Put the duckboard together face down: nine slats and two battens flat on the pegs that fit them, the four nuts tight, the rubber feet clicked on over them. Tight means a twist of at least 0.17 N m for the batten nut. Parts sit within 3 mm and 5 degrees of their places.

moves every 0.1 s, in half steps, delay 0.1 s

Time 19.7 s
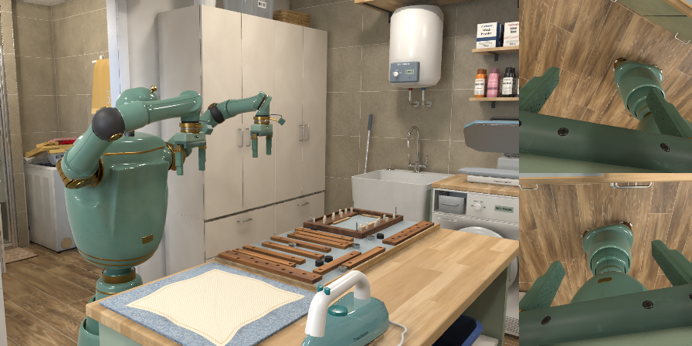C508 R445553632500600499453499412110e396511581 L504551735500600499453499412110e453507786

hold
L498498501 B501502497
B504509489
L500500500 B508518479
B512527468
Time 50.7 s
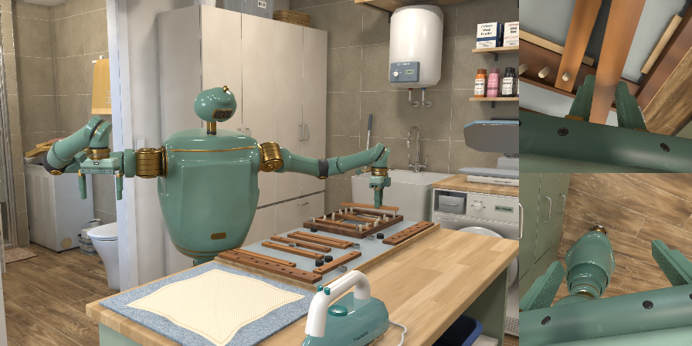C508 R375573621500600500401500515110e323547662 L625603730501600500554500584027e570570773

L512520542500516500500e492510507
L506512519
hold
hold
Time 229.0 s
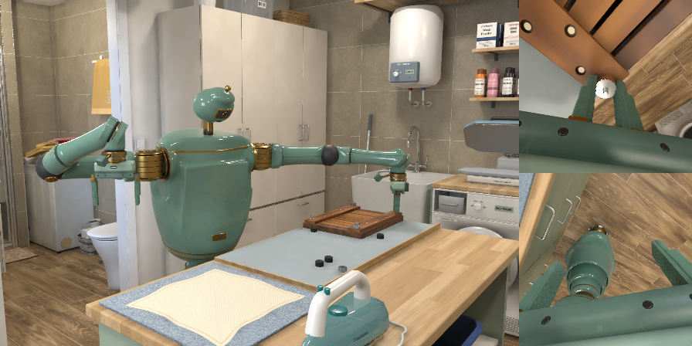C508 R394573598500600500400500491110e334547625 L646610735500600500518500598022e576552756

L498500501500550500500
L498500501500518500500
hold
hold
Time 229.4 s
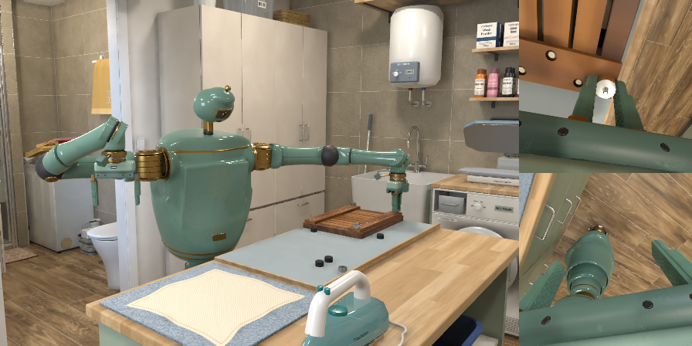C508 R394573598500600500400500491110e334547625 L646610735500600500564500577022e576553756

L498500501500500500514
L498500501500500500511
hold
hold
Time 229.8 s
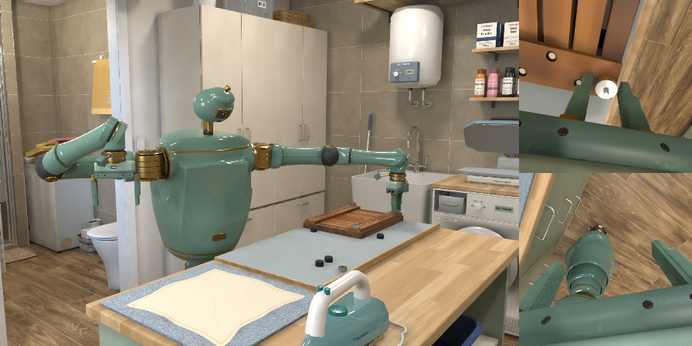C508 R394573598500600500400500491110e334547625 L645610735500600500565500576033e576553756

L501500502500488500500
L501498502500470500500
L498498501500442500500e501492502
L498498501500410500500
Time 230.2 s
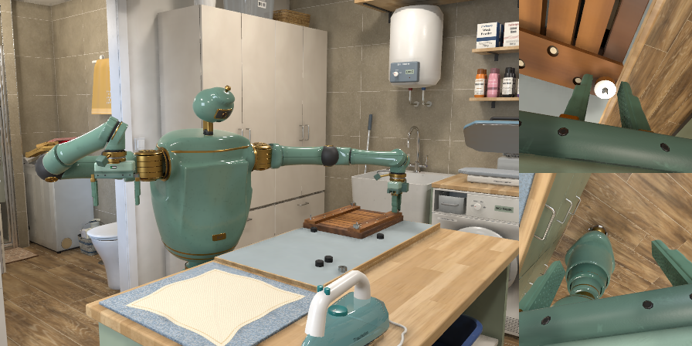C508 R394573598500600500400500491110e334547625 L645610735500600500552500585033e576553756

L500498500500388500500
L500500500500380500500
L500500500500380500500
L498498501500380500500
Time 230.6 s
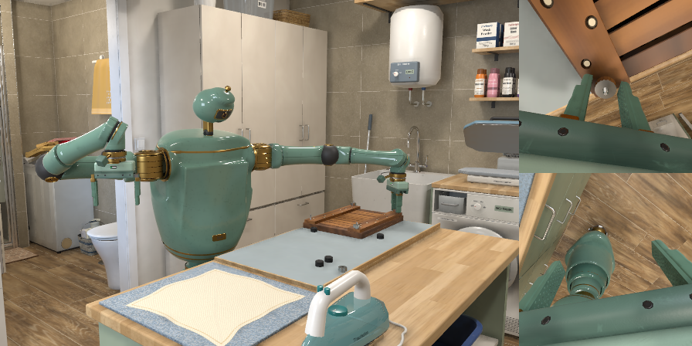C508 R394573598500600500400500491110e334547625 L645610735500600500474500597033e576552756

L498498501500380500500
L500500500500378500500e503492497
L500500500500378500500
L500498500500380500500
